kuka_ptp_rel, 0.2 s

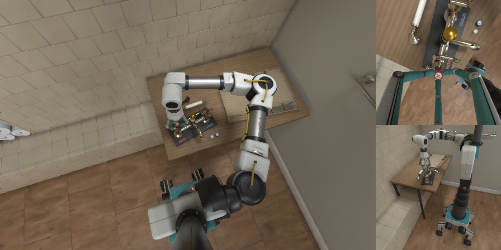R joints 94 38 -88 112 -89 93 77, 430 -67 934, 0 0 -100, -100 5 0, 18, tips 0 -16 198, 14 8 198, -12 7 198. Torso joints 317. Base. Camera 84 -23 1816, 34 -11 -93, -30 -95 0

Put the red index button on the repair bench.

PTP_REL {A1 1.91, A2 -0.17, A3 1.57, A4 -0.46, A5 2.39, A6 1.92, A7 0.45}
GRIP(3.2)
